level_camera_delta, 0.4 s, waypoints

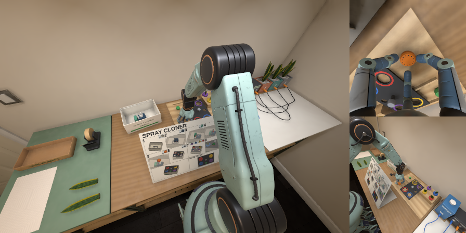R 78 669 503, 0 100 0, -61 1 79, 42, tips 0 -30 145, 25 14 145, -24 14 145. Base. Head -18 50. Camera 709, 0 77 64, 100 0 0

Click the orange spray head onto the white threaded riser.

R500517500500500500510t500496501i505503502m495503502 B500500500 E501500
